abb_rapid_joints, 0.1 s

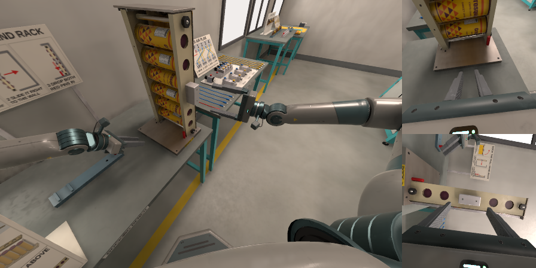R joints 95 68 -117 121 -96 -20 -94, 626 -180 296, 60 80 0, 0 0 100, 110. L joints 91 60 -113 121 -126 29 34, 614 199 109, 49 -51 -71, -72 -70 0, 34. Torso joints 701. Base. Camera 133 -17 625, 66 -14 -73, -21 -98 0
T_ROB_R: MoveAbsJ [95.1,67.8,-116.8,121.1,-96.4,-20.0,-93.6], vmax, fine, tool0;
T_ROB_R: g_MoveTo 109.9;
T_ROB_L: MoveAbsJ [91.2,60.2,-112.9,121.0,-125.9,29.5,33.6], vmax, fine, tool0;
T_ROB_L: g_MoveTo 34.1;
Set_torso [700.7];
Set_base [0.0,0.0,0.0];

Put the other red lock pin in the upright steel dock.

T_ROB_R: MoveAbsJ [95.0,67.7,-116.9,121.0,-96.4,-20.1,-93.7], vmax, fine, tool0;
T_ROB_L: MoveAbsJ [100.1,69.3,-121.9,118.7,-105.1,23.9,9.2], vmax, fine, tool0;
Set_torso [701.6];
Set_base [0.1,-0.1,0.0];
